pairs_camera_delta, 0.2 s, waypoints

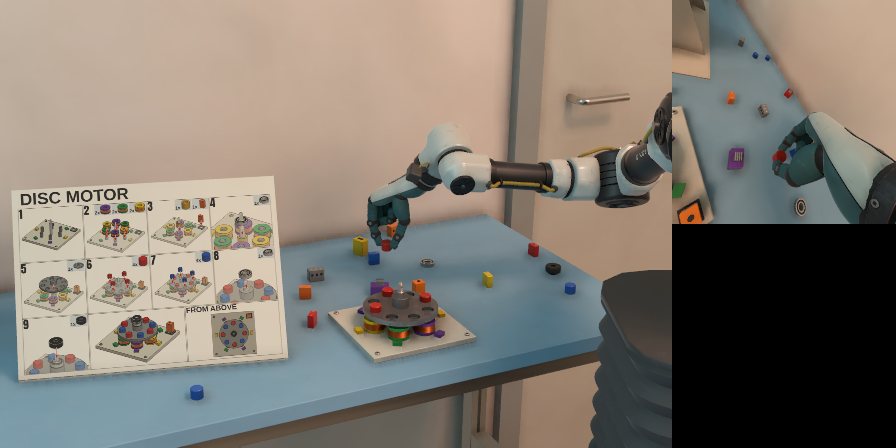R 94 31 1912, -4 94 34, -87 -20 46, 6, tips 15 32 124, 16 61 126, 6 45 63, -10 42 56, -22 42 51. Base. Camera 781, -1 -94 -35

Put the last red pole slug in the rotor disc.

position x=-14 y=+15 z=-35 rotation rx=+0.3 ry=-12.8 rz=-5.9 grip=-6 thumb thumb_x=+2 thumb_y=+13 thumb_z=-4 index index_x=+1 index_y=-13 index_z=-5 middle middle_x=+0 middle_y=-1 middle_z=+1 ring ring_x=+0 ring_y=+0 ring_z=+0 little little_x=+0 little_y=+0 little_z=+0 | base forward=+0 left=+0 turn_left=+0.0
